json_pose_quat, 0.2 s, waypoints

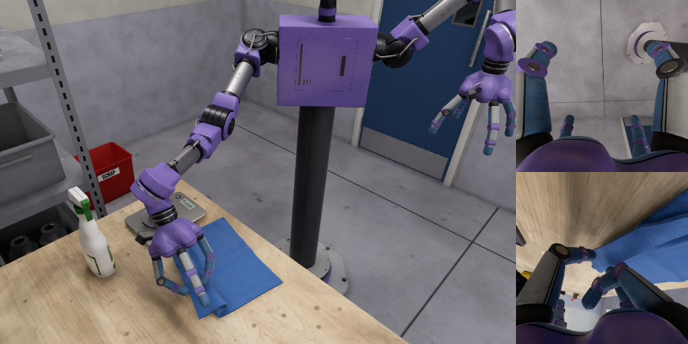R 840 -371 48, 33 35 -87, -51 85 15, 34, tips 0 -29 177, -25 0 113, 0 24 179, -140 0 160. L 444 406 300, 0 0 -100, 0 -100 0, 195, tips 0 110 179, 110 0 179, 0 -110 179, -110 0 179. Camera 1447 -177 816, -82 -4 -57, -5 100 0
{"right": {"position": [0.840, -0.371, 0.048], "rotation": [0.212, -0.244, 0.937, 0.133], "gripper": 0.034, "thumb": [0.000, -0.029, 0.177], "index": [-0.025, 0.000, 0.113], "middle": [0.000, 0.024, 0.179], "ring": [-0.140, 0.000, 0.160]}, "left": {"position": [0.444, 0.406, 0.300], "rotation": [0.001, 1.000, 0.000, 0.001], "gripper": 0.195, "thumb": [0.000, 0.110, 0.179], "index": [0.110, 0.000, 0.179], "middle": [0.000, -0.110, 0.179], "ring": [-0.110, 0.000, 0.179]}}

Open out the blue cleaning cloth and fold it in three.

{"right": {"position": [0.838, -0.372, 0.025], "rotation": [0.226, -0.243, 0.931, 0.154], "middle": [0.000, 0.025, 0.179]}, "left": {"position": [0.444, 0.406, 0.299], "rotation": [0.000, 1.000, 0.000, 0.000]}}
